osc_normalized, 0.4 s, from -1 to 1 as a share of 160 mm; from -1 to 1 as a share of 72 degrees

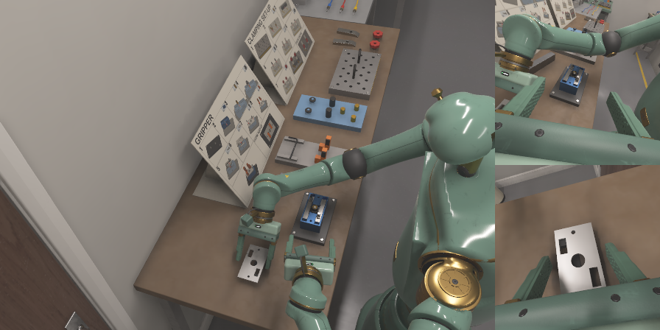R 527 135 30, 0 68 -73, 100 0 0, 78. L 366 129 194, 17 -92 -34, -98 -18 -1, 90. Base. Camera 244 732 1219, 27 -59 -76, -94 -33 -7

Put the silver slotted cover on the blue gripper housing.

[-0.002, -0.003, -0.003, 0.000, 0.000, -0.003, 0.31, 0.000, 0.000, 0.000, 0.000, 0.000, 0.000, -0.63, 0.000, 0.000, 0.000]
